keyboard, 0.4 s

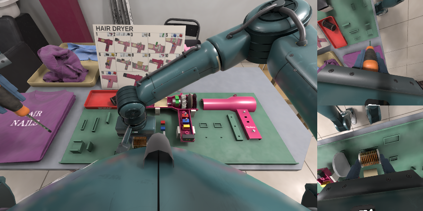R -65 446 199, 0 100 0, -100 0 1, 54. L -331 226 190, 0 100 1, -50 1 -86, 29. Base. Head 0 52. Camera 510, 0 78 62, 100 0 0

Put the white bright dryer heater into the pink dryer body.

R> d19 r43 w38 x10 L> x29
